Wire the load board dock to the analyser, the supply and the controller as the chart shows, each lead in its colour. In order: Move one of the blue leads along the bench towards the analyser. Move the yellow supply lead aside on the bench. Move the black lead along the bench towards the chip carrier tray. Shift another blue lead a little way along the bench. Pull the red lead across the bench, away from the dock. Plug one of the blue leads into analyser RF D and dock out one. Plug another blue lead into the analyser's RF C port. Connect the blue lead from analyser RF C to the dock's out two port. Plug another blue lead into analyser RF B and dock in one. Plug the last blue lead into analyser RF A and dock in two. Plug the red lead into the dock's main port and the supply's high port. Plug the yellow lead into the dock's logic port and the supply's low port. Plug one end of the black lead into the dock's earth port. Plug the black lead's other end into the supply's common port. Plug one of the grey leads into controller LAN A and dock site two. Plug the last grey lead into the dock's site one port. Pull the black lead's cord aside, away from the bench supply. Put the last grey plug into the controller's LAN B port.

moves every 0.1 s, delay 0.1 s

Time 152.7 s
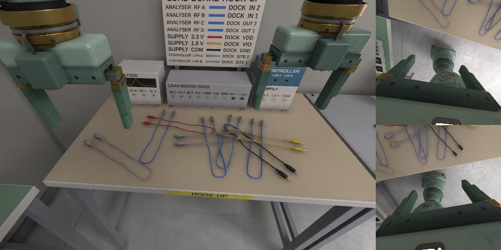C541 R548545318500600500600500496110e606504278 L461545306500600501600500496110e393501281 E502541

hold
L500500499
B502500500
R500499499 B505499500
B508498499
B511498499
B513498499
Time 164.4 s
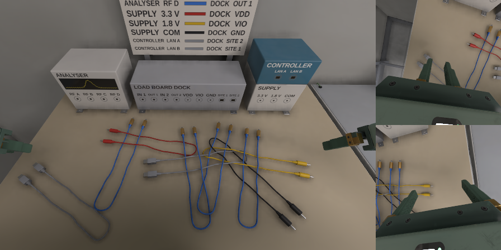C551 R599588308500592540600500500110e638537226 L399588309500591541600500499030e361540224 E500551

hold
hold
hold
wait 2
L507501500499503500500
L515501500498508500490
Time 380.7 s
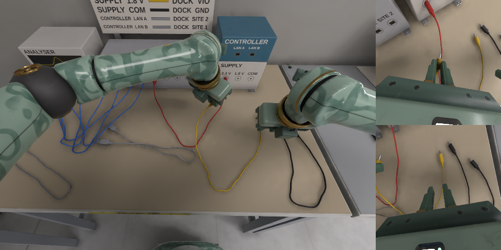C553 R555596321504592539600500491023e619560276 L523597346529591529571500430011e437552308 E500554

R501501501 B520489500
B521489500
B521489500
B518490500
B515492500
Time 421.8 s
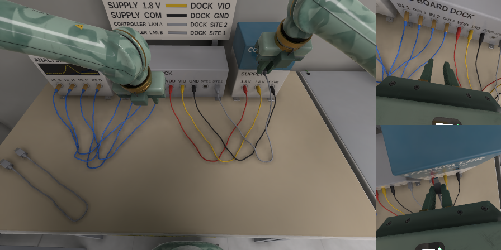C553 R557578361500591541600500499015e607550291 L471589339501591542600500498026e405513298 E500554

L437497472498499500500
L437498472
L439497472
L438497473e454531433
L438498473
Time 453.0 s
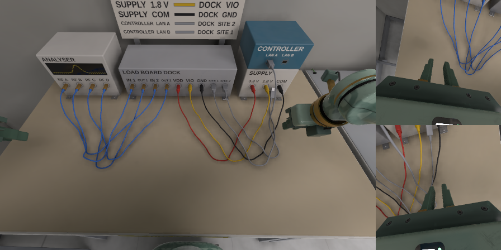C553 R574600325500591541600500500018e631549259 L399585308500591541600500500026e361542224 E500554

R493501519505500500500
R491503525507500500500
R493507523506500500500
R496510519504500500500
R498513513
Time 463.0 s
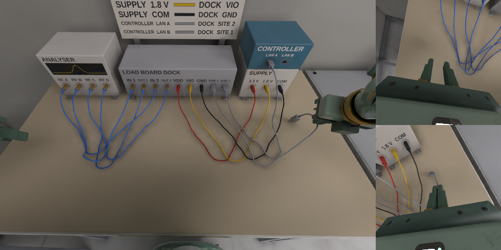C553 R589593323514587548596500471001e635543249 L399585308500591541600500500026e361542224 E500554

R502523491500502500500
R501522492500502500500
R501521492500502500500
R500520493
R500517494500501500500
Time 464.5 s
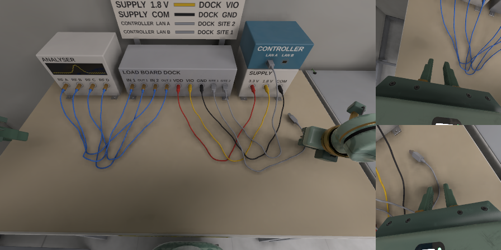C553 R590611317517587546594500465026e635548247 L399585308500591541600501500026e361542224 E500554

R503483506497500501500
R506484514497500501500
R507489520497500501500
R509493526497500501500
R510497529497500501500
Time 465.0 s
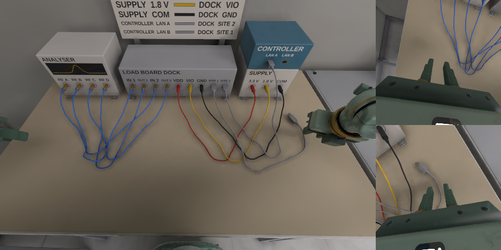C553 R593604323516589542594500465026e635546249 L399585308500591541600501500026e361542224 E500554

R511498529498500501500e494502517
R510498526498500501500
R507498519
R504499512499500500500
R502499506
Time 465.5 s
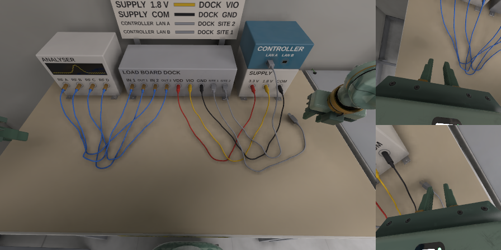C553 R597604336514591538594500466026e632548257 L399585308500591541600501500026e361542224 E500554

hold
hold
hold
R499500499500496499496
R497501499499491496500
R493501499498485493500
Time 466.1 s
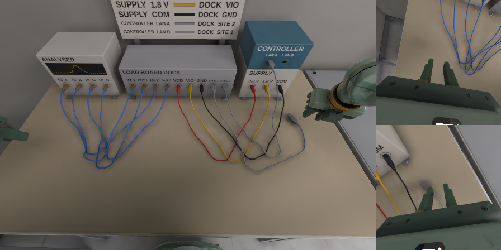C553 R598603337514591538595499467023e632548258 L399585308500591541600500500026e361542224 E500554

R490501499498479490500
R489501499499476489500
R489502499500475488500
R489502499501475488500
R490502499502476489500
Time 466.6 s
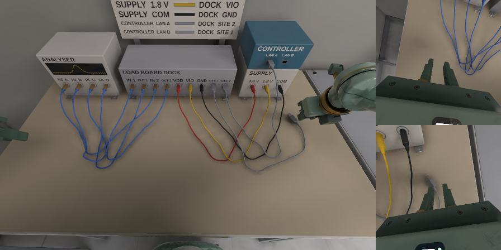C553 R593604337516590541598481504022e631550260 L399585308500591541600501500026e361542224 E500554

R492501499502481492500
R495500499502488495500
R497500500501494497500
hold
hold
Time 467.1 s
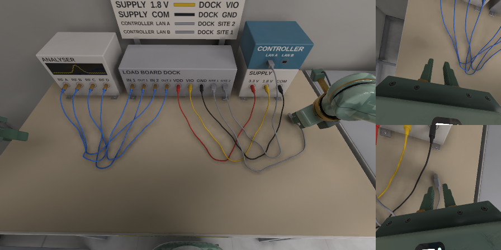C553 R589605337515586548590468531022e631551259 L399585308500591541600501500026e361542224 E500554

hold
R501504501
R501509504
R501513507
R501514508
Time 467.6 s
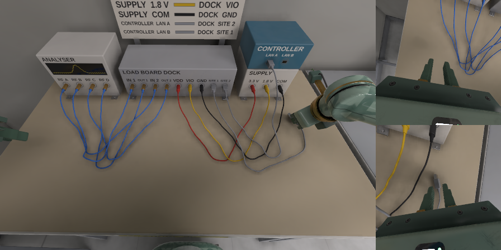C553 R590608338515586548589467531022e631552260 L399585308500591541600500500026e361542224 E500554

R502512506
R501509504
R501504502
R500501501501500500478
hold
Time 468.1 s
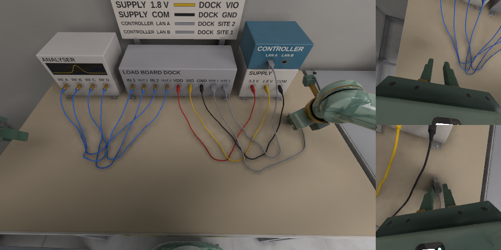C553 R590612341515586548589467531022e629554262 L399585308500591541600500500026e361542224 E500554

hold
hold
R501499500500501501500
R501495500499501502500
R500489500498502504500
R499480500497504508500
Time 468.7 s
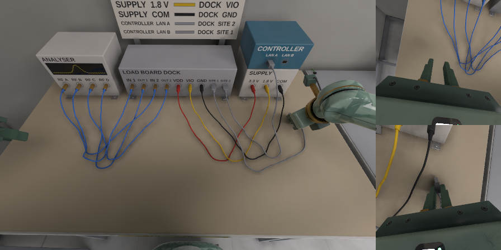C553 R590612341514587548590469530012e630554261 L399585308500591541600501500026e361542224 E500554

R499473501495505513500
R499471501492506518500
R499472501490507523500
R497474501491508527500
R497474502493509529500
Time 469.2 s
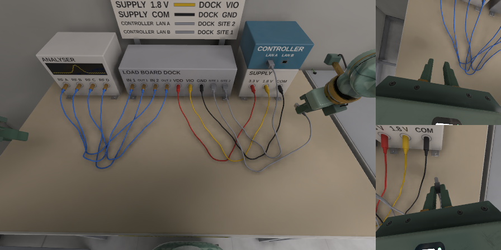C553 R590599341495592538597496523012e631548260 L399585308500591541600500500026e361542224 E500554

R497474502495509530500
R497475502497508530500
R496478502498507531500
R494480504498506531500
R491484507497504533500
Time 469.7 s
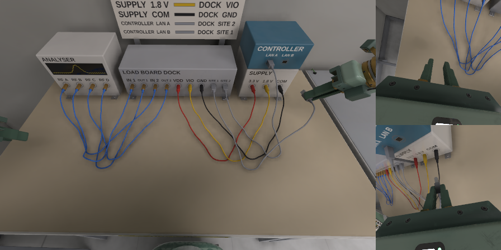C553 R588586342452581534587549508012e634545254 L399585308500591541600500500026e361542224 E500554

R489488510496503533500e497508506
R490492510497502529500
R491493508499502524500
R491494506499502522500e494523504
R490494507499502523500e488542503
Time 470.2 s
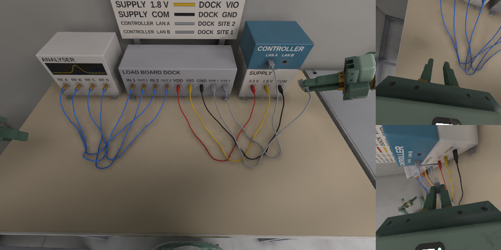C553 R583580346419547534550586501012e633550256 L399585308500591541600500500026e361542224 E500554

R490494508499503526500e480557502
R491495510500505527500e474559501
R492495513500505524500e473547505
R491496516500504518500e475534510
R491497519500502510500e478521516
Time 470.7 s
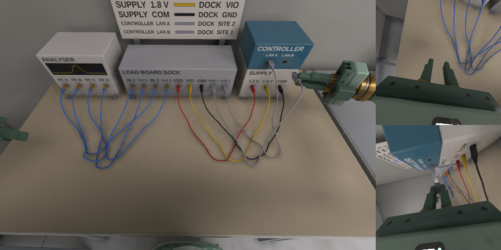C553 R579577352408508539509600499012e622574258 L399585308500591541600500500026e361542224 E500554

R493499518e481512518
R496499514e486506515
R497500509e491503510
hold
hold
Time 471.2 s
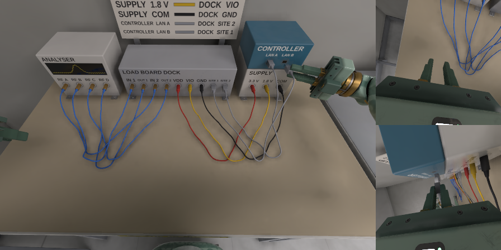C553 R576576359409500541500600499012e614580266 L399585308500591541600501500026e361542224 E500554

R500499500
hold
hold
R500499502501501500500
R500498504e494503504
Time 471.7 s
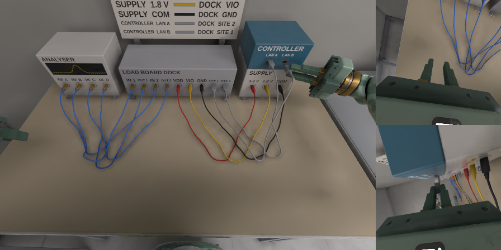C553 R576576360409500541500600499012e614580266 L399585308500591541600500500026e361542224 E500554

R500498505e492504507
R500499505e492503507
R499500505e493502507
R500499505e494501506
R500499504e494502506
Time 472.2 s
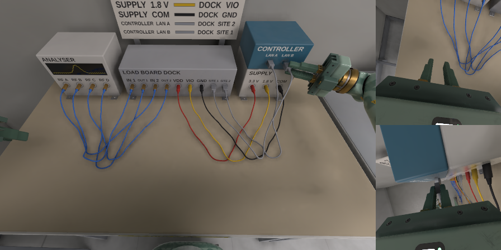C553 R576576363409500542500600500012e610582269 L399585308500591541600501500026e361542224 E500554

R499500505e494502506
R499500505e494502506
R499500505e493501506
R498500505e493501506
R498500505e494501506
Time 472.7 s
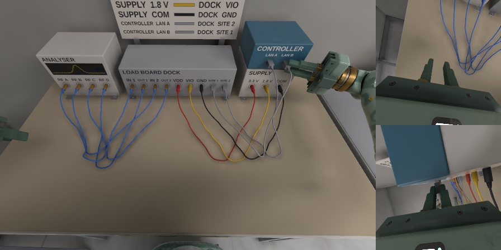C553 R576576365409500542500600500012e607583272 L399585308500591541600501500026e361542224 E500554

R498500506
R498500507
R498500508
R498500509
R498500508
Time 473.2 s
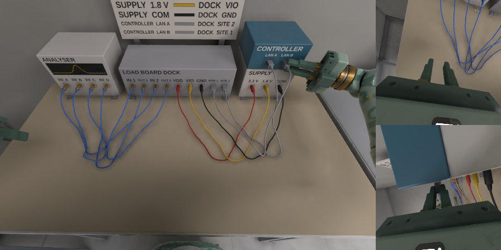C553 R576576367409500541500600500012e606582274 L399585308500591541600501500026e361542224 E500554

R500500501
R499500501500501500500
hold
hold
hold
hold
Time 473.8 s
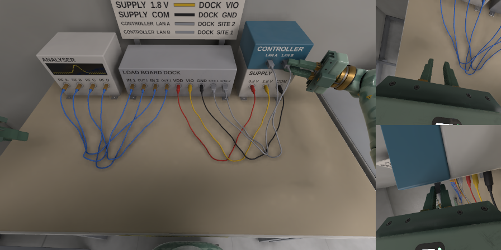C553 R576576366409500542500600501012e606583274 L399585308500591541600501500026e361542224 E500554

R498500500
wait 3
R498499499
R498499498
hold
hold
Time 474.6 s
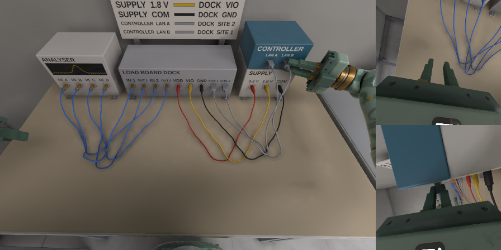C553 R576576366409500542500600500012e606583273 L399585308500591541600501500026e361542224 E500554

R500499499500500500500
hold
hold
hold
R499499499500500500513
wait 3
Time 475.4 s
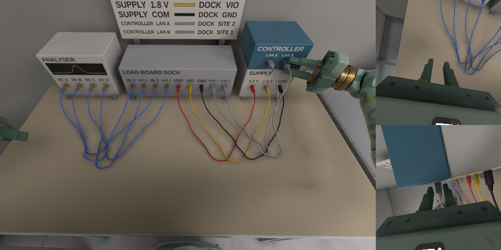C553 R576576366410500543500600500025e606583273 L399585308500591541600500500026e361542224 E500554

hold
R504500497
R508500493500499500500e501502498
R516500488500499499500e503502495
R522500483500498496500e510498491
R526499476499497488500e521489486
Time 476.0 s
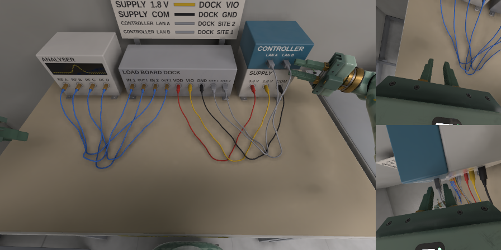C553 R579576363409501542501600500025e607584272 L399585308500591541600500500026e361542224 E500554

R526499470497495479500
R525499465497494471500
R524500462497493466535
R520502461498493464500
R516504460499495464500
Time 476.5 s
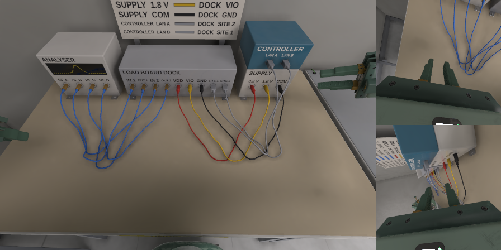C553 R593576346417544533546589497049e621574261 L399585308500591541600500500026e361542224 E500554

R512507457500496465500e525474463
R509509455501497465500e521475460
R506511455502499465500e517477459
R504511455504500465500e510486462
R502512456505500466500e503501466
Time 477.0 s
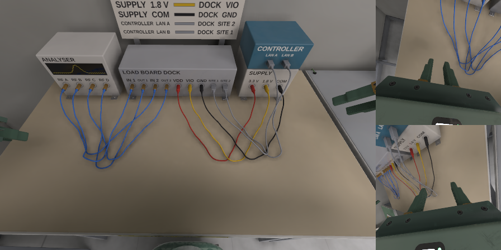C553 R598580323459585532590543500060e633560241 L399585308500591541600500500026e361542224 E500554

R503510459505501469500e498510472
R503508468504502476500
R503505478503502484500
R502503488502501491500
hold
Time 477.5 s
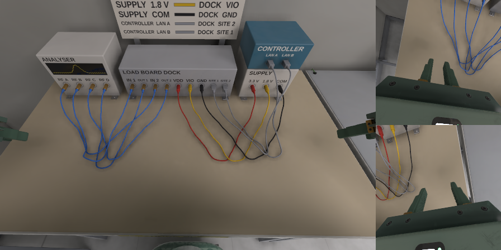C553 R599585308497592540600503500060e633564228 L399585308500591541600500500026e361542224 E500554

hold
hold
L506500503
L513500507500500500497
L524500513
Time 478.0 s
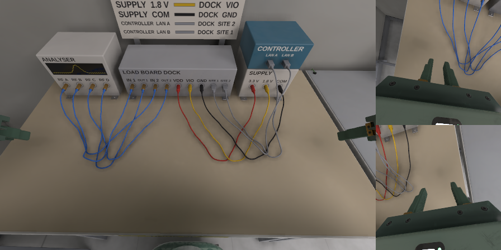C553 R599585307500592540600500499060e633564227 L401585309500591541600500500026e361542225 E500554

L534501519
L544501526
L551501530
L555501532e522474575
L555501532
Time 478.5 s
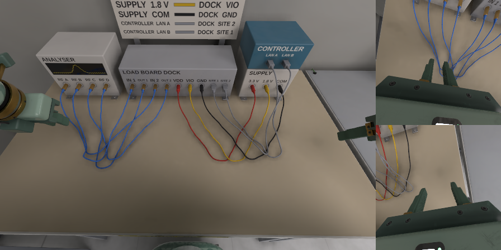C553 R599585307500592540600500499060e633564227 L419586320500591541600500500023e363532251 E500554

L555500533501500500500
L556500533
L556501532
L556500533
L556500533
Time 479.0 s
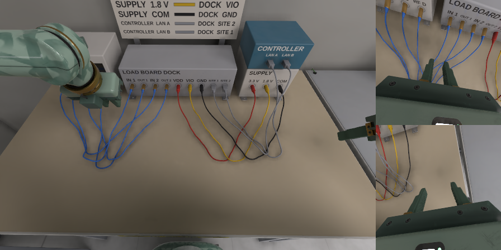C553 R599585307500592540600500499060e633564227 L452587338500592540600501500023e383523285 E500554

L555500533
L555500533
L554501533
L549504531501500500500
L542507528
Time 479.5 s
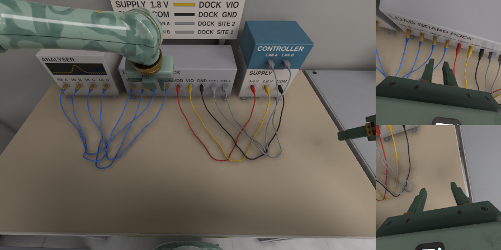C553 R599585307500592540600500499060e633564227 L481588354500592540600500500023e412522304 E500554

L530511523
L519512518
L509511512
L502509507
hold
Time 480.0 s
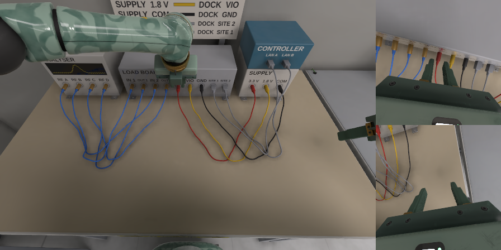C553 R599585307500592540600500499060e633564227 L494594363500592540600500500023e430529309 E500554

hold
hold
hold
L500504503
L500508505501501500500
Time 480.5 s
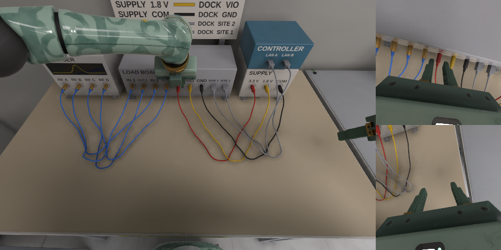C553 R599585307500592540600500499060e633564227 L494595364500591540600500500023e430530309 E500554

L500512506
L499513507
L499512505
L500508503
L500504501e503499500
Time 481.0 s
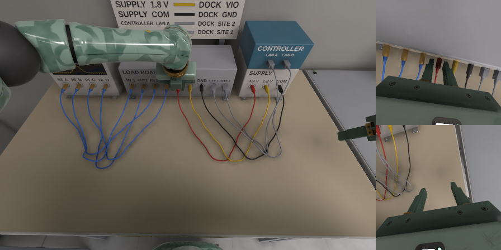C553 R599585307500592540600500499060e633564227 L494601367500591541600500499023e431534309 E500554

L500501500
L500499500
hold
L500499500500500500477
hold
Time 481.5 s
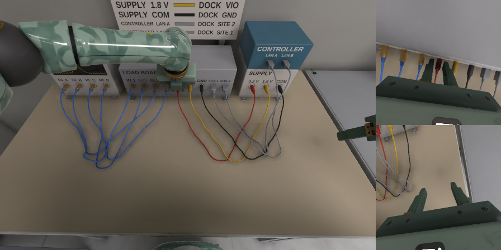C553 R599585307500592540600500499060e633564227 L494602367500591541600500499023e432534310 E500554

hold
hold
L499499500
L499499502
L499499504
L499499506
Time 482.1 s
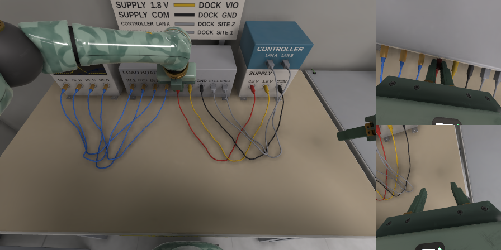C553 R599585307500592540600500499060e633564227 L494602368501591541600500499011e432534310 E500554

L499500507
hold
L499500504
L499500501
L499500499
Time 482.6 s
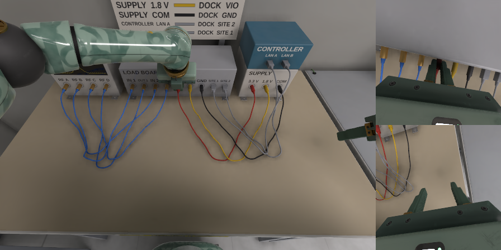C553 R599585307500591540600500499060e633564227 L494602368500591540600500499011e433535310 E500554

hold
hold
L499499499500500500511
hold
hold
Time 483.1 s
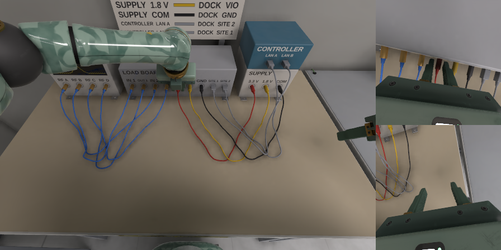C553 R599585307500592540600500499060e633564227 L494602368501591541600500499022e432535310 E500554

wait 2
L500495498
L500490495
L496484491
L490480486
L478480480
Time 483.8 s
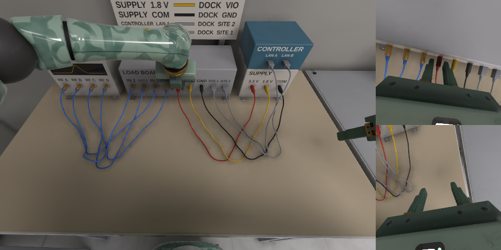C553 R599585307500592540600500499060e633564227 L493600366500591541600500499022e430532309 E500554

L468482474
L456487469499499500500
L448492466499499500537
L443495464
L442496464499500500500
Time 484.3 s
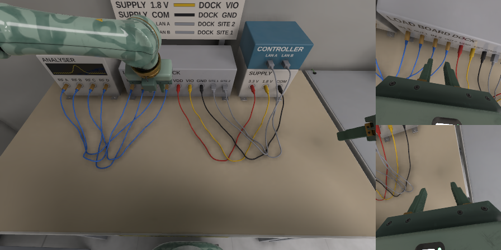C553 R599585307500592540600500500060e632564227 L478591354501591542600500499028e408524303 E500554

L442497464
L442496464
L442496464
L442496464
L442497463498500500500
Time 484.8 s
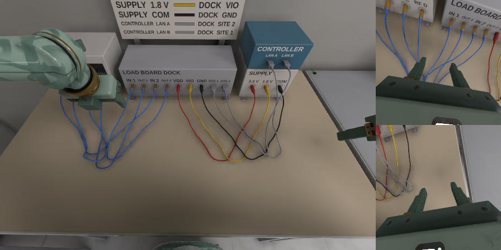C553 R599585307500592540600500500060e633564227 L444588335501591542600500499059e379525281 E500554

L443497464
L443496464
L445496465
L450497469
L456498474e498522442
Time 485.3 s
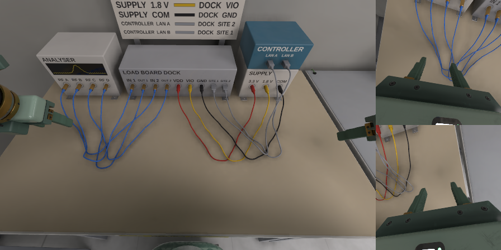C553 R599585307500592540600500500060e633564227 L417586319501591541600499499059e361535244 E500554

L468498481
L480499488
L490500494
hold
hold
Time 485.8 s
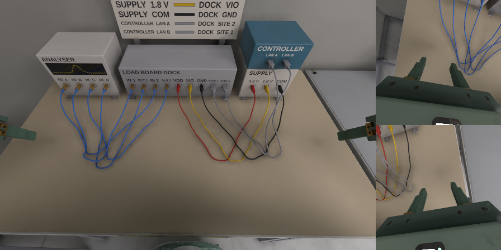C553 R599585307500592540600500500060e633564227 L399585308500591541600500499059e361542224 E500554

hold
hold
hold
hold
hold
